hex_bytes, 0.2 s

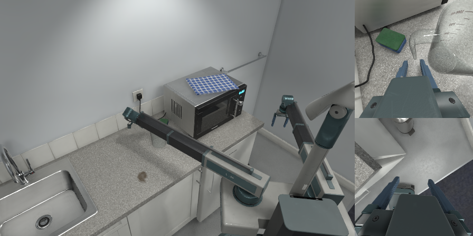R 787 1193 1416, 0 100 0, 99 0 -12, 80. L -176 1143 1300, 58 79 21, 34 0 -94, 33. Camera 2107, 0 62 78, 100 0 0

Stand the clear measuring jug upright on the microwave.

80080080080080080000082580F8167EC807803967
